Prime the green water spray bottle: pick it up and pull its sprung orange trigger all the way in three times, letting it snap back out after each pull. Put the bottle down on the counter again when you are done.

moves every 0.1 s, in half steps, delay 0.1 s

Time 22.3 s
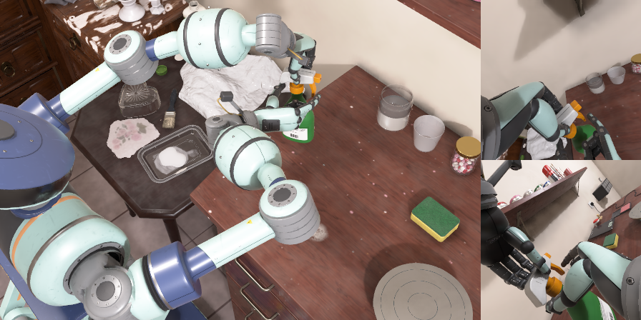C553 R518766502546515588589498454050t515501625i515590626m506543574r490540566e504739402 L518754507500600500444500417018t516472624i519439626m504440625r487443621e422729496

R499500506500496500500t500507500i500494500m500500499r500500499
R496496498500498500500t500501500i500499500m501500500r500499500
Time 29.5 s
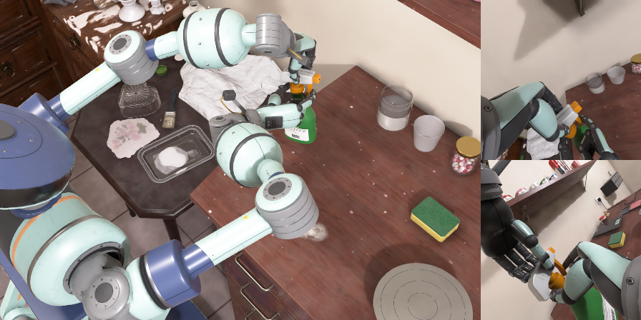C553 R517767504540518590591496460027t515519624i514578626m506544563r490542556e503733401 L518754506500600500444500417018t514473624i519440626m505440625r487442621e422729496

Ri501495500
Rt500504500i500495500
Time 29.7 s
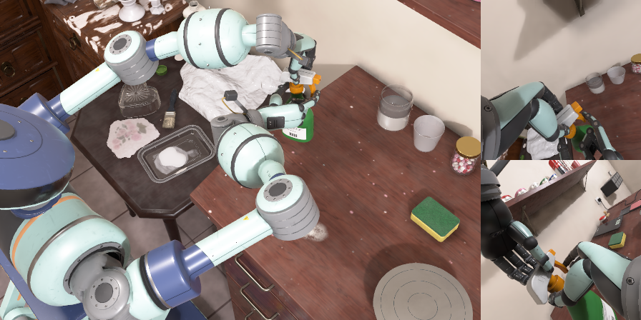C553 R518766504541518590591496459037t515512625i513585626m506544564r490542557e503733400 L518754506500600500444500417018t514473624i519440626m505440625r487442621e422729496

Rt501501500i500498500m500500501
Rt501497500i501501500m500500505r500499504
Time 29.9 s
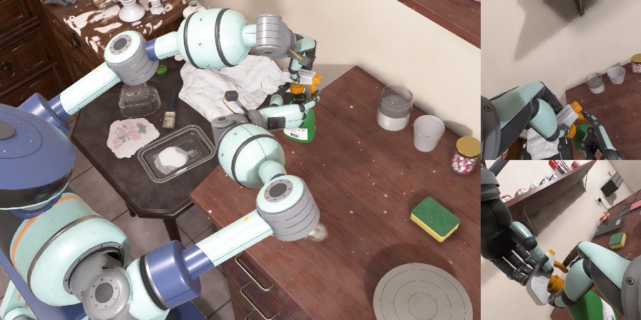C553 R518766503540518590591496460038t515511625i514585626m506544564r490541557e503733400 L518754506500600500444500417018t515473624i519440626m505440625r487442621e422729496

R496496494t500495500i501503500m500500506r500499506
R487494476t500492500i501506500m500500506r500499506
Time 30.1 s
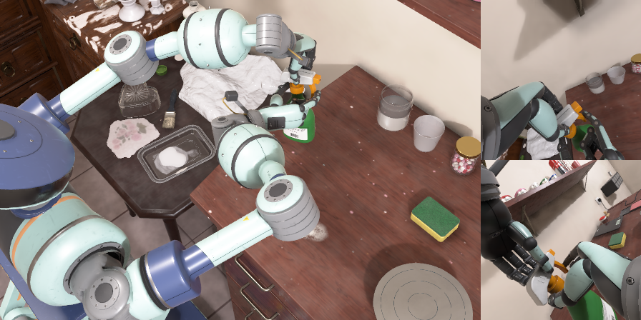C553 R518766503541518590591496460039t515510625i514586626m506543566r490541558e503733400 L518754506500600500444500417018t515473624i519440626m505440625r487443621e422729496

R477492455t499491500i501509500m500500505r500500505 L494496495
R469492436t500491500i501509500 L498504490501500503500
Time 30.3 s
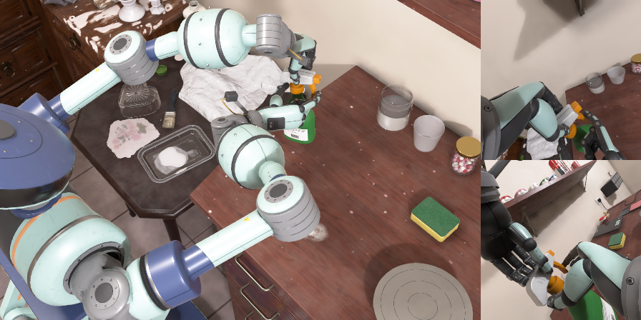C553 R518766502541518590591496459044t515506625i515588626m506543570r490540563e503733399 L518754506500600500444500417018t515473624i519440626m505440625r487442621e422729496

R465492427i500505500m500500502 L502514483504500504500
R462498423i500501500e511498465 L503536481506500505500
